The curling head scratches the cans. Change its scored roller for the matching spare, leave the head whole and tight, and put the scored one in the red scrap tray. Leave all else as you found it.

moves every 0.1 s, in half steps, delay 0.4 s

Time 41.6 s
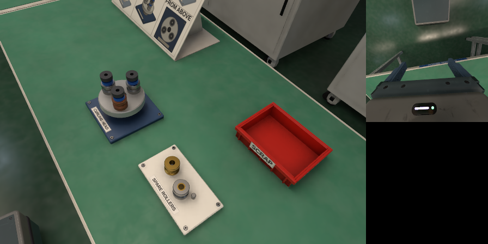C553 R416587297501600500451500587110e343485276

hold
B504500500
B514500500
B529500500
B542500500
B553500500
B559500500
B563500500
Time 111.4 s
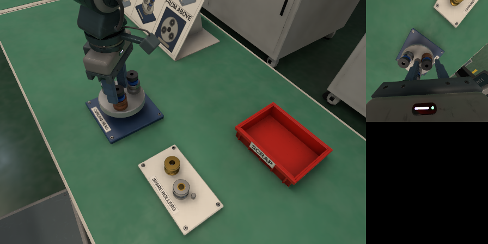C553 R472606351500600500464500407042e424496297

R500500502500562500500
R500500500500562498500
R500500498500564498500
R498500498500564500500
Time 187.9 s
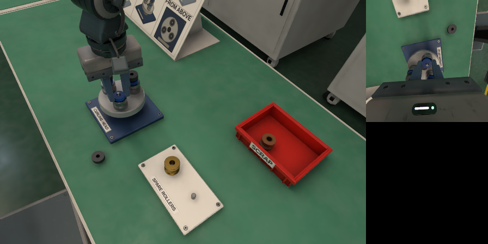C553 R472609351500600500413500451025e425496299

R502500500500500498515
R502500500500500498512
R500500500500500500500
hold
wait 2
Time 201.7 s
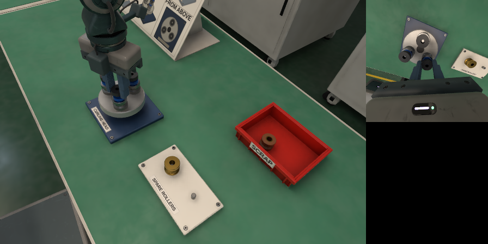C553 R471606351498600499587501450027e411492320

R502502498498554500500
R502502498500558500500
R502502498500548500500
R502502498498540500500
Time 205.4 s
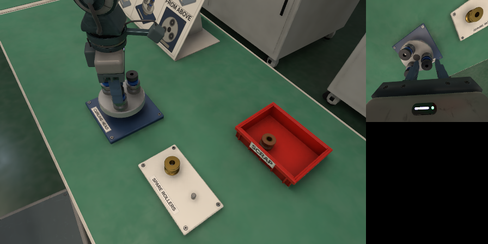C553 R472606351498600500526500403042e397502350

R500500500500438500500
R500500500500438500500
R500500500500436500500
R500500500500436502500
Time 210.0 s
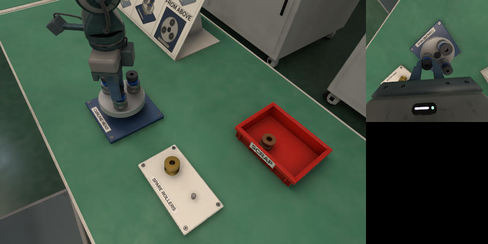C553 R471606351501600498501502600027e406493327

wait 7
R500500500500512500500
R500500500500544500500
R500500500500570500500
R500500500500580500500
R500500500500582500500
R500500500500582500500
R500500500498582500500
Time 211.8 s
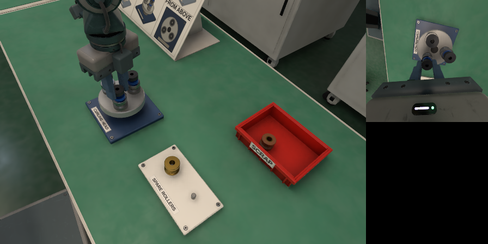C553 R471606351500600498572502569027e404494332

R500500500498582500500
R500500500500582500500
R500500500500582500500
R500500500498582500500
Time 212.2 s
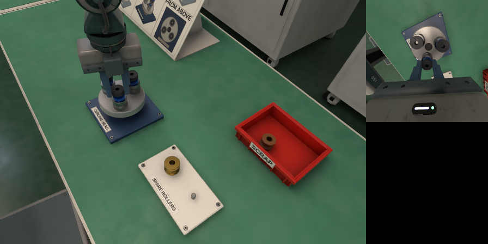C553 R471606351499600498599502516027e403495335

R500500500498582500500
R500500500498582500500
R500500500498582500500
R500500500498580500500
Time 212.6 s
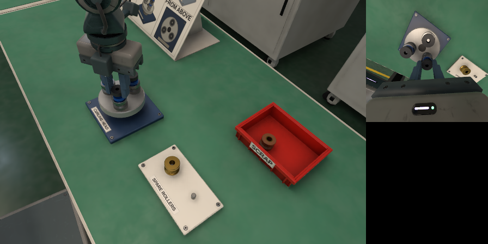C553 R471606351498600499591502458027e401497340

R500500500498574498500
R500500500498570498500
R500500498498568500500
R500500498500548500500
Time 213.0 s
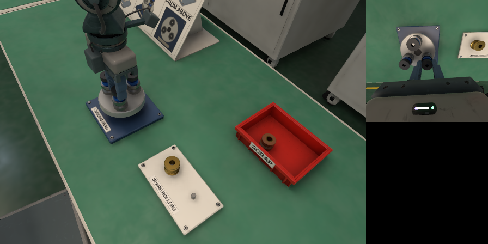C553 R471606351497600500551501414027e399499346

R500500500500522500500
hold
hold
R500500500500500500515
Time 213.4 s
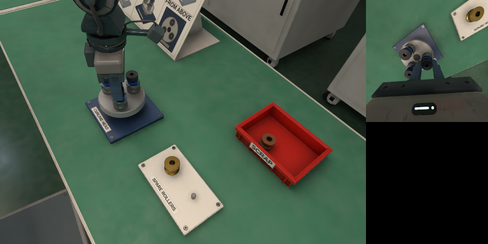C553 R472606351497600501503501400027e396503352

hold
hold
hold
hold
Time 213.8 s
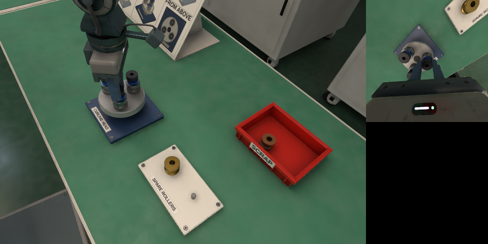C553 R472606351498600501498501400027e396504354

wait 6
R500500500500492500500
R500500500500470500500
R500500500500448500500
R500498498500438500500
R500498498502436500500
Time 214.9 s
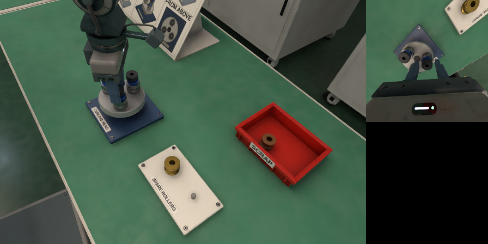C553 R472606351498600501499501400042e396504354

R500500500502436500500
R500500498500436500500
R500500500500436500500
R500500500500436500500
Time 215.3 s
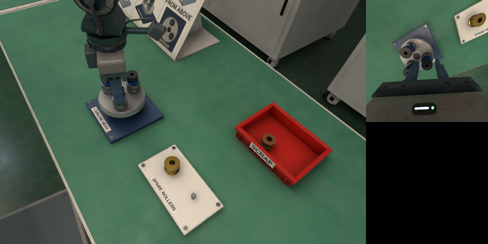C553 R471606351497600500535501406042e397501349

R500500500500438500500
R500498500500438500500
R500500500500436500500
R500500500502436502500
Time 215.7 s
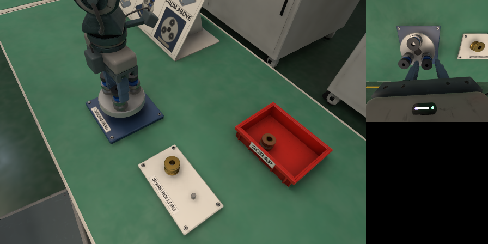C553 R471606351497600499574501432042e399498344

R498500500500438502500
R500498500500438500500
R500500500502436500500
R500500498502436500500
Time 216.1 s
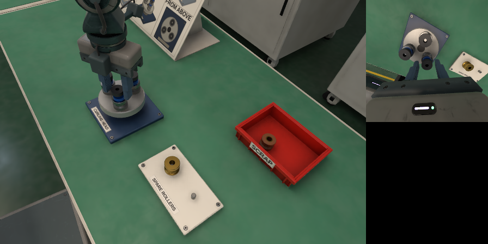C553 R471606351498600498596501473042e401497340

R500500498500436500500
R500500500500436500500
R500500500500438500500
R502500500500438500500
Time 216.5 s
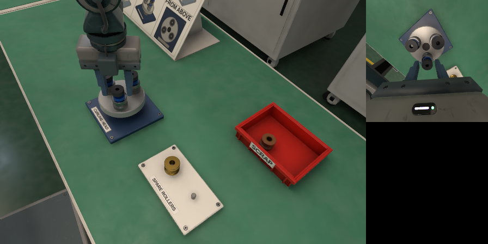C553 R471606351498600498598502519042e403495336

R500500500500436500500
R500500500500436500500
R500500500500436502500
R500500500500438502500
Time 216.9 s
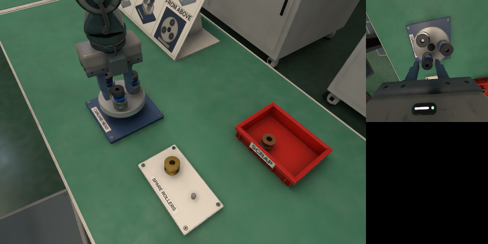C553 R471606351500600497580502560042e404494332

R500500500502438500500
R500498500502436500500
R500498498500444500500
R500500500500468500500
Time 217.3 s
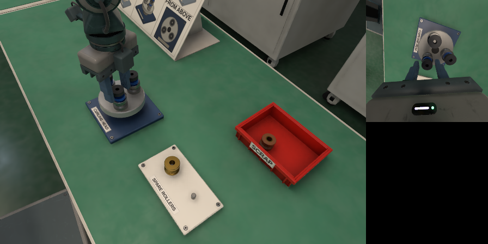C553 R471606351500600497544503590042e405494329

hold
hold
hold
hold
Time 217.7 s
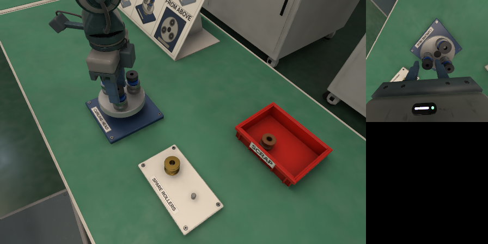C553 R471606350501600498503502600042e406493327

hold
hold
R500500500500500500495
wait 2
R500500498500500500495
hold
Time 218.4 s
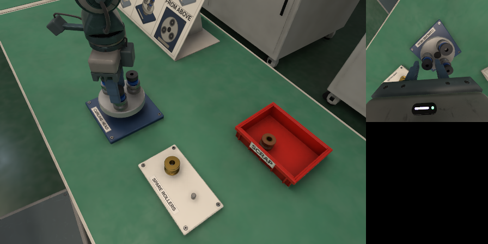C553 R471606350501600498502502600042e406493327

R500500500500500500495
hold
R500500498500500500495
hold
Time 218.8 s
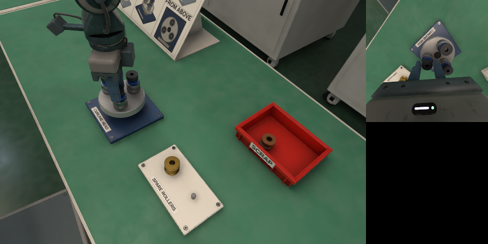C553 R471606350501600498502502600032e406493327

hold
R500500500
hold
hold
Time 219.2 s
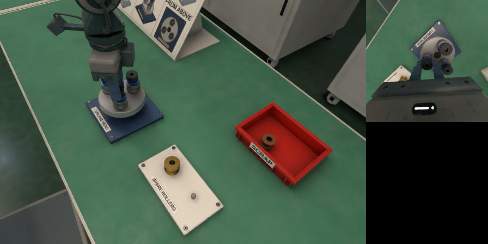C553 R471606351501600498502502600027e406493327

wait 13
R500500498500510500500
R500500498500540500500
R500500500498568500500
R500500500498580500500
R500500500500582500500
R500500500500582500500
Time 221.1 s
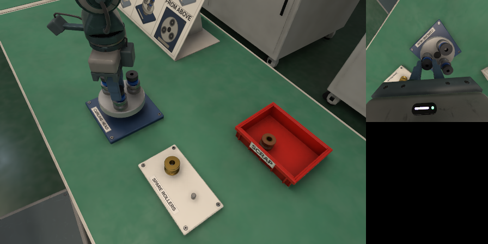C553 R471606351501600498508502600027e406493327

R500500500498582500500
R500500500498582500500
R500500500498582500500
R500500500498582500500
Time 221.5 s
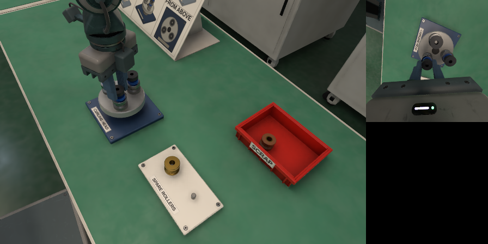C553 R471606351500600498561502579027e405494331

R500500500498582500500
R500500500500582500500
R500500500500582500500
R500500500498582500500
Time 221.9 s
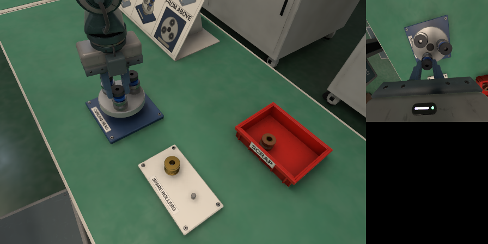C553 R471606351499600498595502531027e403495334

R500500500498582500500
R500500500500582500500
R500500500500582500500
R500500500498582500500
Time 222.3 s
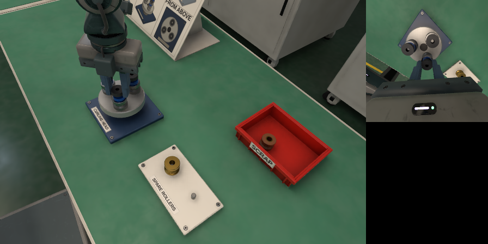C553 R471606351498600498596502472027e402496339

R500500500498580500500
R500500500500576500500
R500500500500572500500
R500500498498570500500
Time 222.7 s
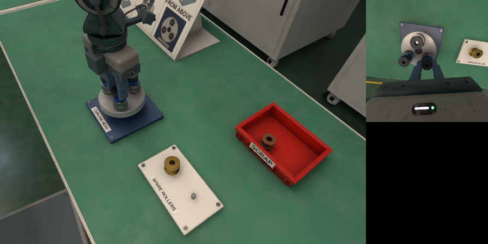C553 R471606351497600500564502423027e400499344

R500500498498550500500
hold
R500500500498504500500
hold
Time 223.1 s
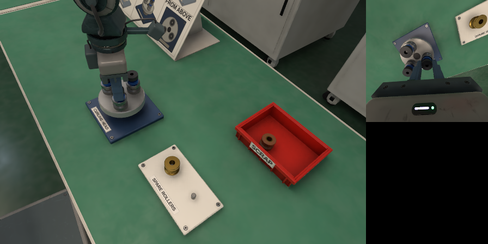C553 R471606351497600501514502401027e397501350

hold
R500500500500500500515
hold
hold
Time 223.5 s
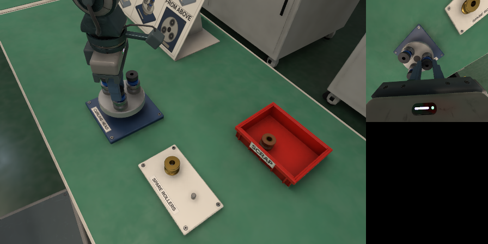C553 R472606351497600501498501400027e396504354

hold
hold
hold
hold
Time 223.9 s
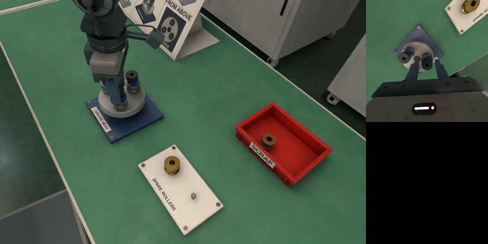C553 R472606351497600501498501400042e396504354

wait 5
Re494506509
R500498500498500498500
Re492510515
R500500500
Re496510514
R500500498498500500500
hold
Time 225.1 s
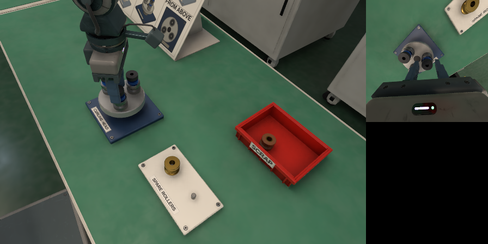C553 R471606351499600500498500400042e394505356

R500500500
hold
R500500500500496500500
R500500500500474500500
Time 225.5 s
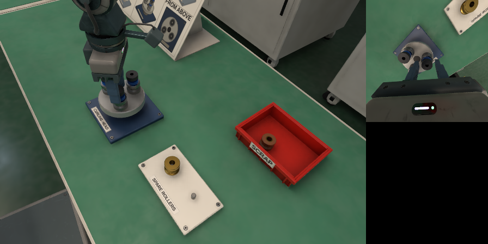C553 R471606351499600500498500400042e394507358

R502500500502450500500
R502500498502438500500
R500500498500436500500
R498500500500436500500
